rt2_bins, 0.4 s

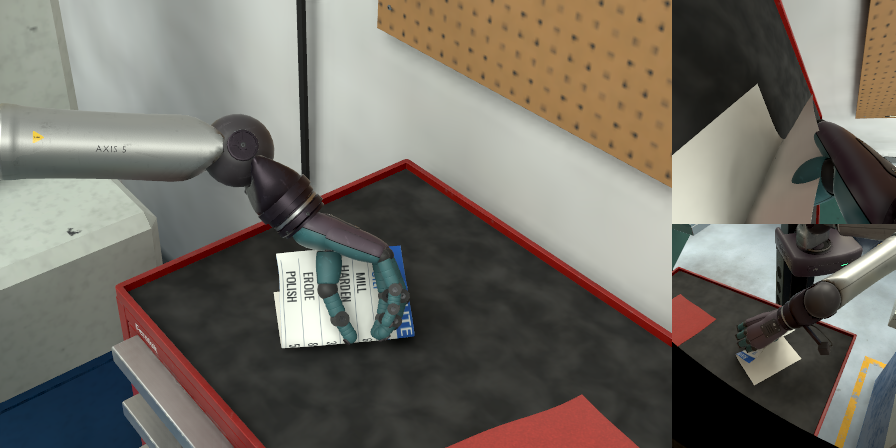R 408 -322 28, -57 -20 -80, 34 -94 0, 16, tips 15 31 125, 21 62 125, 4 62 125, -13 63 122, -28 65 109. Camera -317 -375 720, 79 9 -60, 12 -99 1

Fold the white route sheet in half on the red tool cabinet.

0 130 129 124 123 142 128 214 128 128 128 128 128 128 128 128 128 128 128 128 128 128 128
